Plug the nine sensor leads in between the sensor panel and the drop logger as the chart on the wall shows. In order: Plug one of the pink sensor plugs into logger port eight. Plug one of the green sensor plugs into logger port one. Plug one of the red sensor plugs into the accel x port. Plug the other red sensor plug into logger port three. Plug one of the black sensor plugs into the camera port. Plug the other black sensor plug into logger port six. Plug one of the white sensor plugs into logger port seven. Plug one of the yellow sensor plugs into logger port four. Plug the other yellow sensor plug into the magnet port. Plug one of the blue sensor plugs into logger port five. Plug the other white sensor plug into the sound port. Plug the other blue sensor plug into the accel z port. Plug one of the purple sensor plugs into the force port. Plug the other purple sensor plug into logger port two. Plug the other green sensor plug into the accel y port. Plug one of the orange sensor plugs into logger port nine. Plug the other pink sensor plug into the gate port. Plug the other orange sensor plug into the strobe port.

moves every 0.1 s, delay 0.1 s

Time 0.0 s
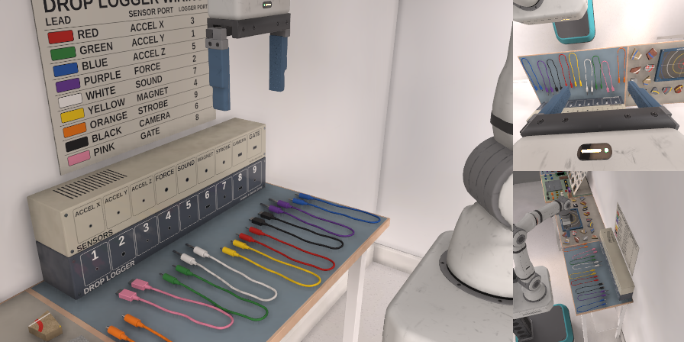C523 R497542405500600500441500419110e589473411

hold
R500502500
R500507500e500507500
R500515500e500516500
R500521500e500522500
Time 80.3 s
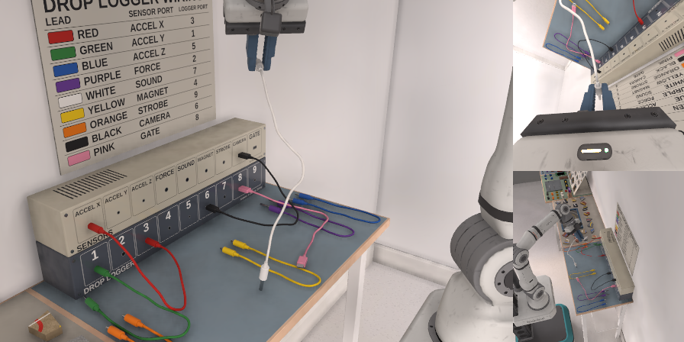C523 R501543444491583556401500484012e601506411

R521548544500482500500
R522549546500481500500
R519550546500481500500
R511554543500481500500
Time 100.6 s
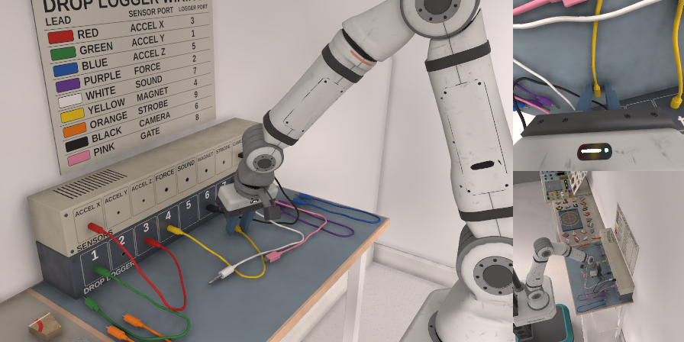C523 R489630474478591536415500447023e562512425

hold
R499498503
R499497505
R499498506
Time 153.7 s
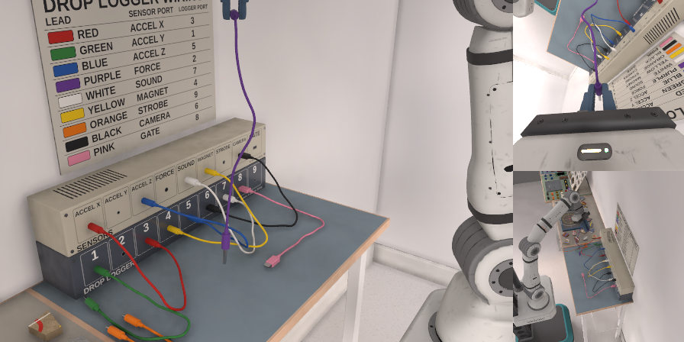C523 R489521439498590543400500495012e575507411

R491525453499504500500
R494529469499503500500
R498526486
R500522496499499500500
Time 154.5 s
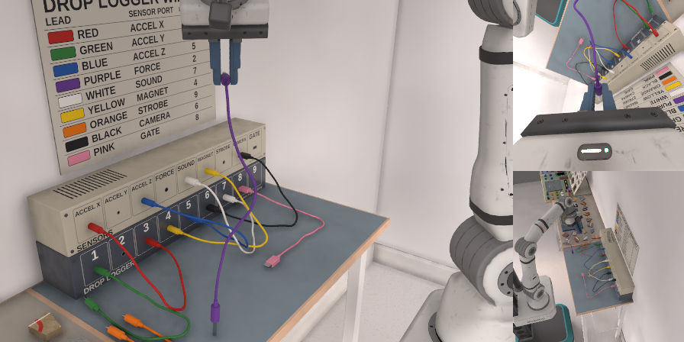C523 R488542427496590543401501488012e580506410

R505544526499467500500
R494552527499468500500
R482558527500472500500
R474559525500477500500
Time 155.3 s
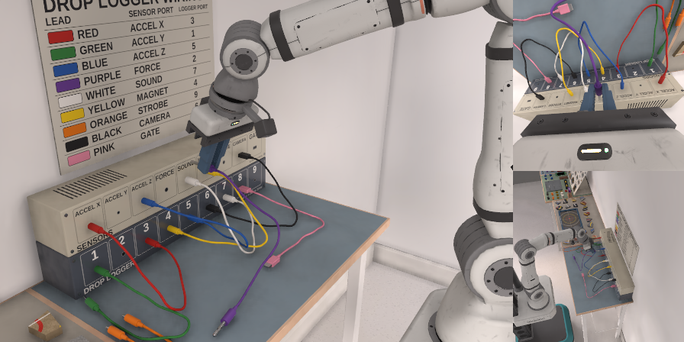C523 R475589449469591527436501423012e580507414

R476539516500493501500
R483527511500497500500
R492513505500499500500
R497505501
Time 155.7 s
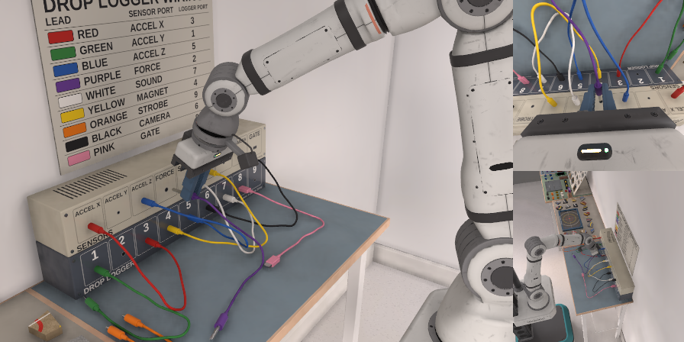C523 R468601454467591525441501419012e570509417

hold
hold
R495499503
R492499505
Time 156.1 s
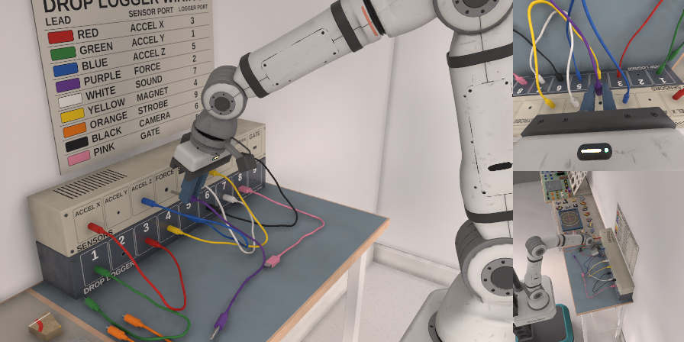C523 R468601454466591525441500419012e569509418

R493500505
R496500503
R497499503
R497500503
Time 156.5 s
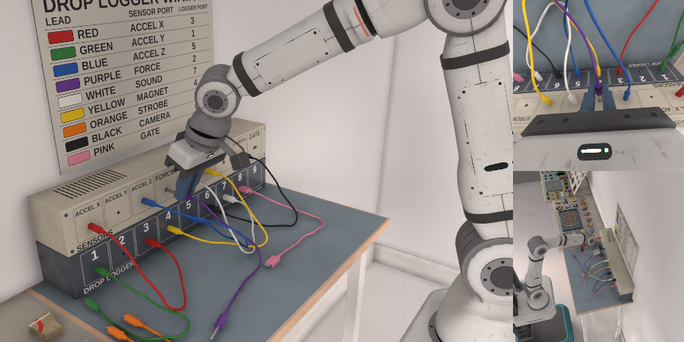C523 R465601456466591525441500419012e566510418

R496500503
R496500503
hold
hold
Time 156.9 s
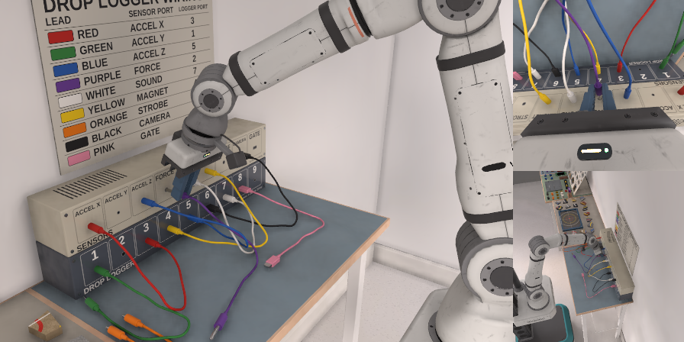C523 R463601457466591525441500419012e565510419

hold
hold
hold
R501500500
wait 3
R497500502
R494500504
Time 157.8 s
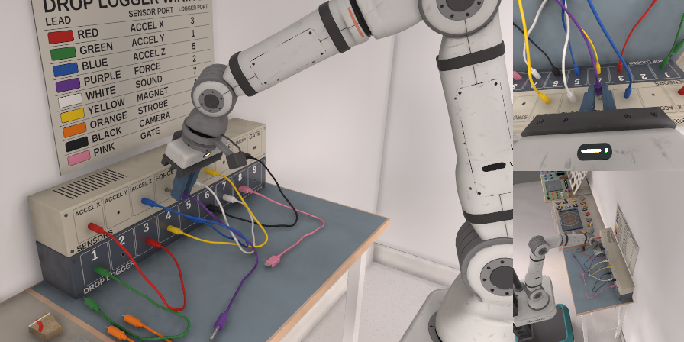C523 R463601457466591525441500419012e565510419

R492500506
R491500507
R491501507
R490501507
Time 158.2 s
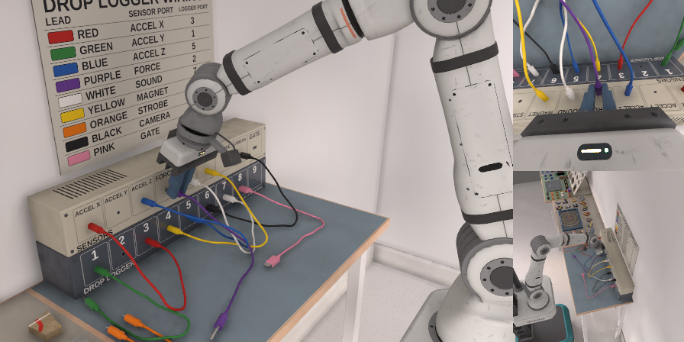C523 R461601459467591525441501419012e563511420

R488501509
R489501508
R492501506
R493501505
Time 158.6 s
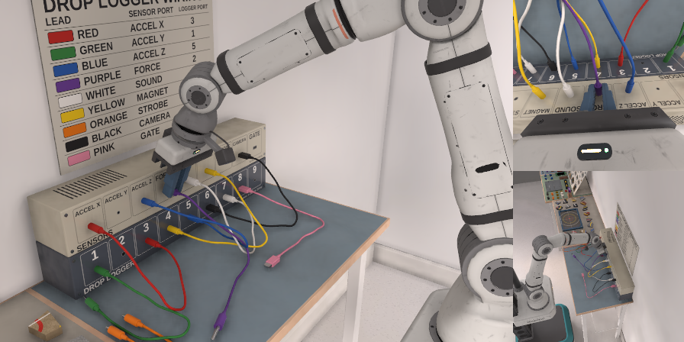C523 R459601460467591524441501419012e560512421

R497501502
R500501500
R501501499
hold
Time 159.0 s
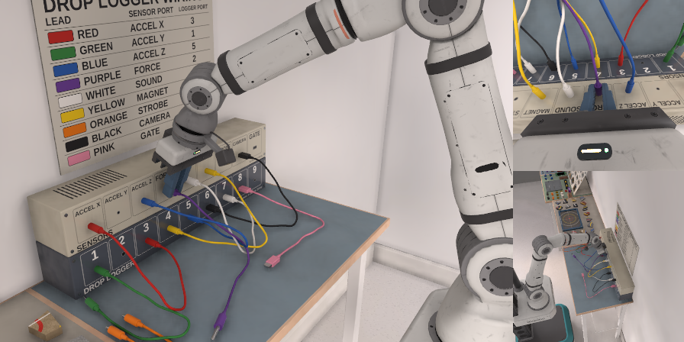C523 R459601460466591525441500419012e561512421

hold
R501500499
hold
R501500499500500500514
R500500500500500500512
hold
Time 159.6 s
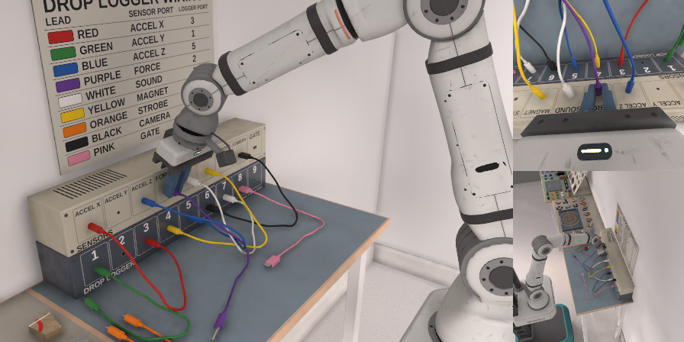C523 R459601460466590525441501419015e561511421

hold
hold
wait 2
R506491495500496500500
R514481489500491500500
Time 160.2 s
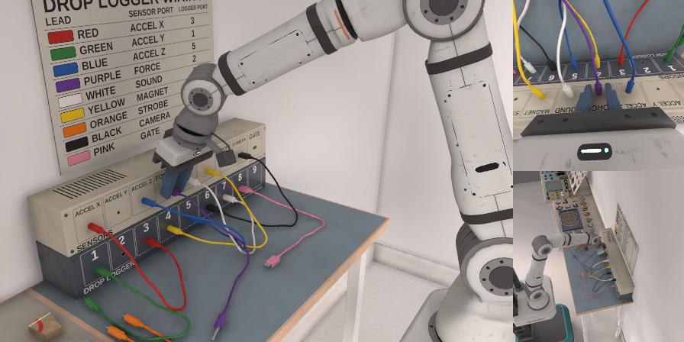C523 R460601460466591525443501418024e562511420

R524469481500485500500
R529464475500480500500
R528470471500475500500
R523481469500471501500
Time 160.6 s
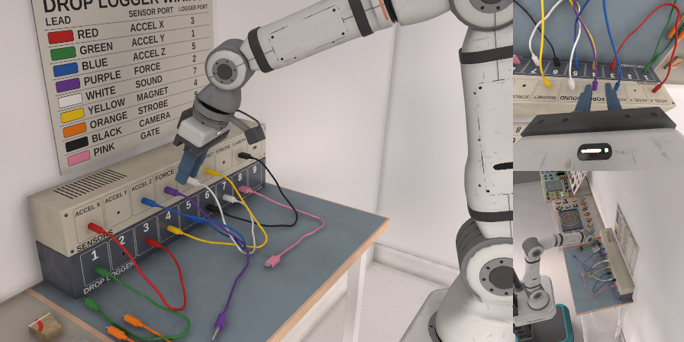C523 R470588450460590515466501406024e578507416

R515498467500466502500
R511509465499462502500
R509515464499461502500
R508516464499461502500
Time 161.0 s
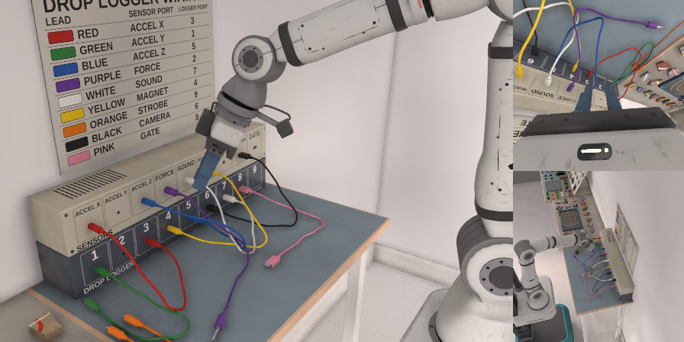C523 R475589436455589493516500401024e585506414

R509515464499460503500
R510515464498460503500
R511516464497460502500
R512517465497460501500
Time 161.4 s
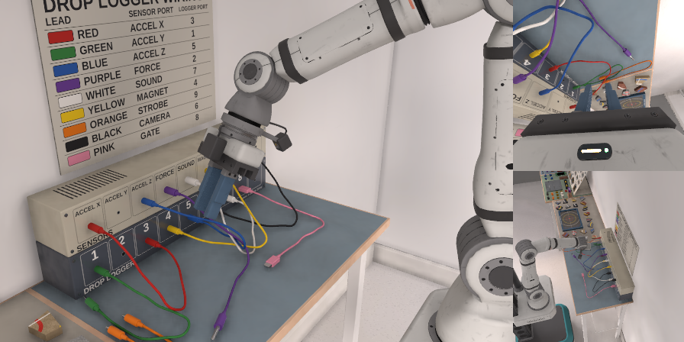C523 R479596421463587468566500425024e581506415

R511519466497462501500
R512523468498466501500
R511534470498473501500
R509543475499481501500
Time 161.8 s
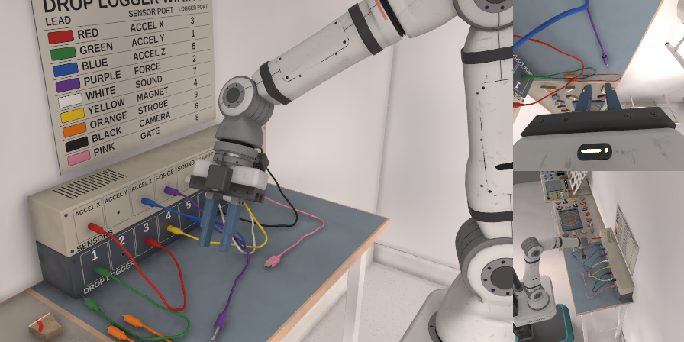C523 R484606408482586452593500464024e572508416

R506541482499489500500
R504531488500495500500
R503517494500498500500
hold
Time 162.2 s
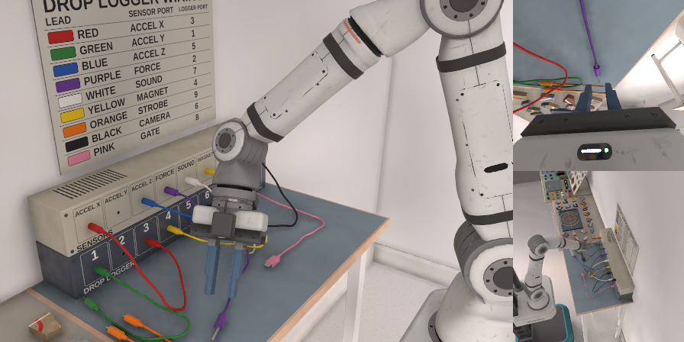C523 R485619402487585450597500474024e564510417

hold
hold
hold
R500508500500499500500
R499516499500498500500
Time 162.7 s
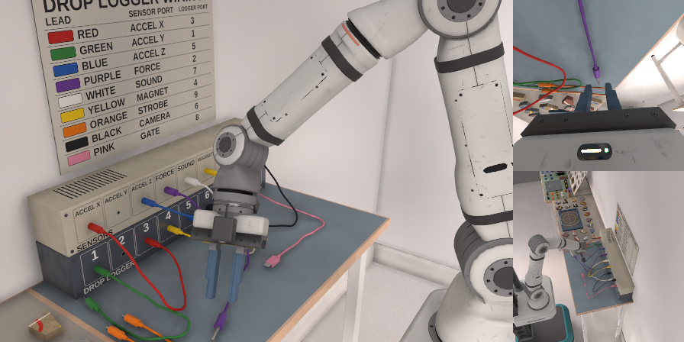C523 R486620402487585449597500475024e563511417

R499520499500498500500
R499519500500498500500
R500516500
R500514500
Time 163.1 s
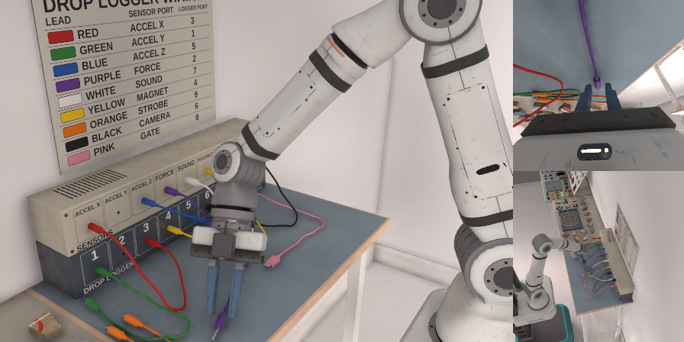C523 R485628402489585449597500478024e557513418

R500508500
hold
R500501500
R500501500500500500476
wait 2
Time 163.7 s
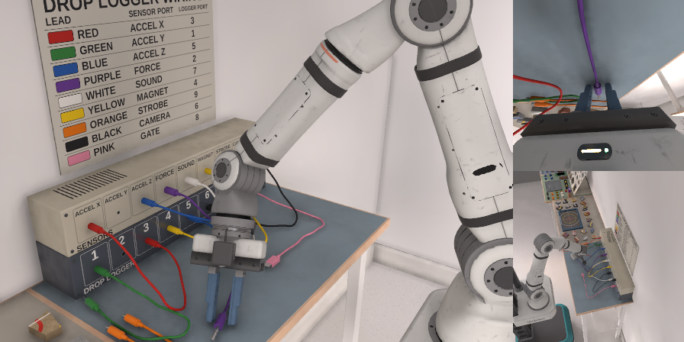C523 R485630402488585449597500478024e556513419

hold
hold
hold
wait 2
R499489501500503500500
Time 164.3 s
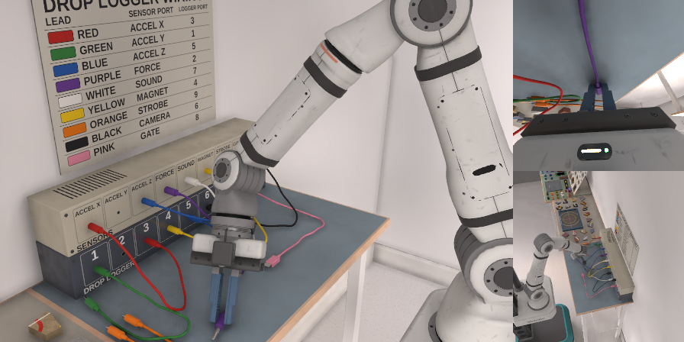C523 R485630402488585449597500478012e556513419

R496474502500506500500
R494454503500510500500
R492443504500514500500
R490440506500518500500
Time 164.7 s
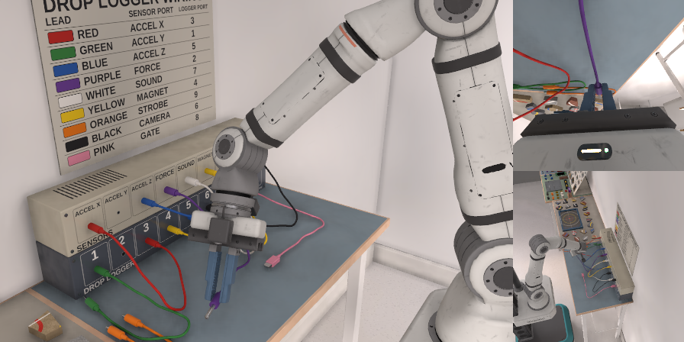C523 R483617403483585450595500467012e563511417

R487446507500521500500
R483462511500525500500
R479479514499530500500
R475495518499535500500
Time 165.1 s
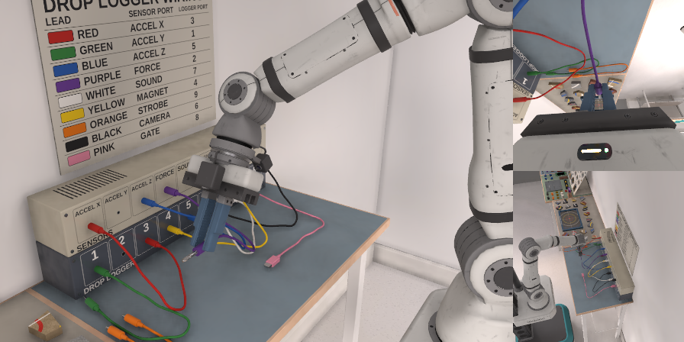C523 R476597408466585460576500434012e578507414

R473504520500538501500
R474507520501539501500
R476508520500538501500
R481508517500535500500
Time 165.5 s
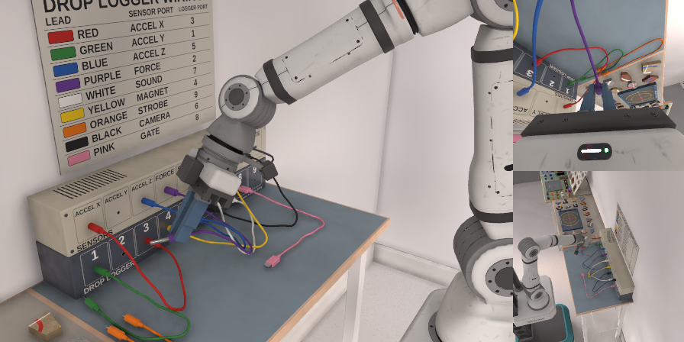C523 R467599415451585480537500407012e578507414

R485507515501533500500
R488506512501531500500
R489506511500530501500
R490506511500529501500
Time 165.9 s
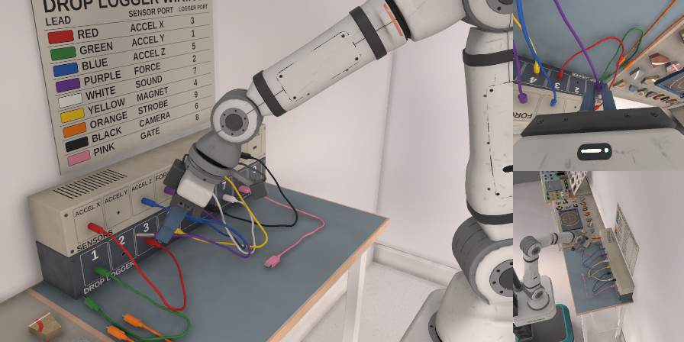C523 R461602421448585507488500401012e573508412

R488512512500530501500
R486520515501531501500
R485530516501526501500
R485536514500518500500
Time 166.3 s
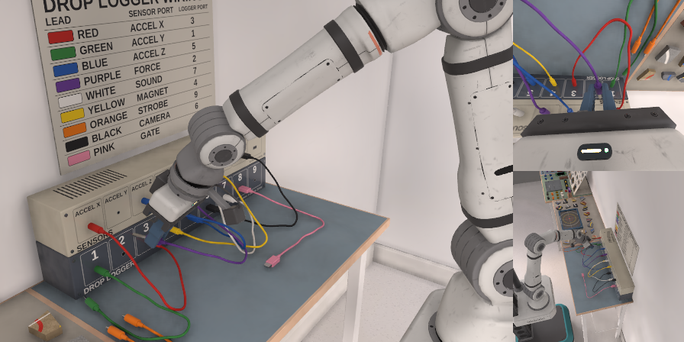C523 R455610427454584528450501414012e561511411

R487535511500511500500
R489530509500506500500
R494518505
R498507502
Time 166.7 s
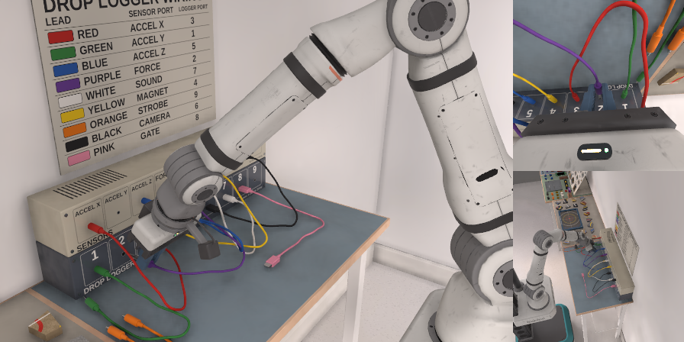C523 R451622431457584532441501419012e549516411

hold
hold
R496499503
R492499505
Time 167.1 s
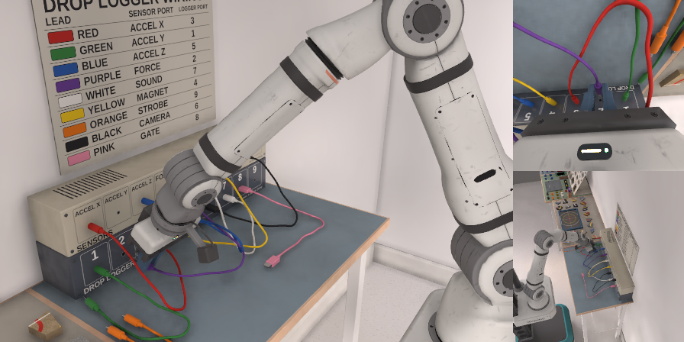C523 R451622431457584532441501419012e549516411

R492499505
R495499504
R497498503
R497499503
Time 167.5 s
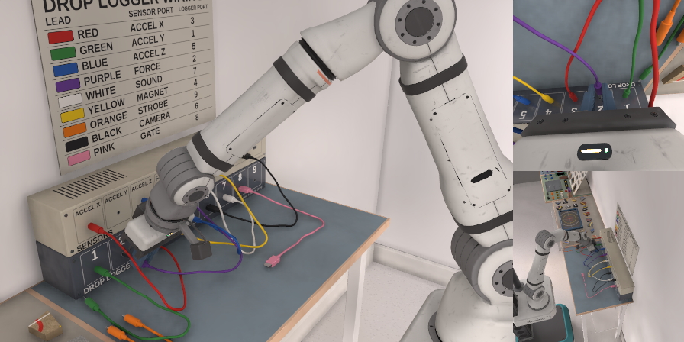C523 R448622433457584532441501419012e547517412

R496500503
R496500503
hold
hold
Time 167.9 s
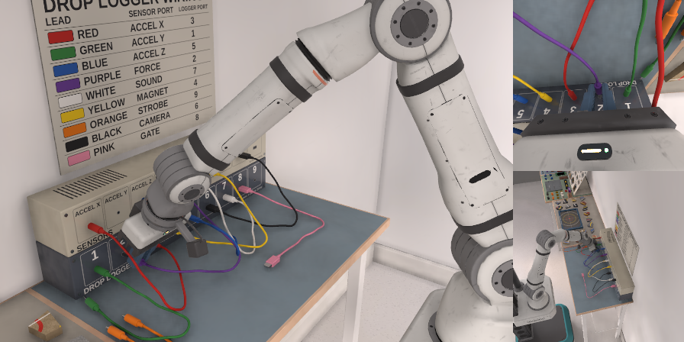C523 R446622434457584532441501419012e546517413

hold
R497500502
R494500504
R491500506
R491500506
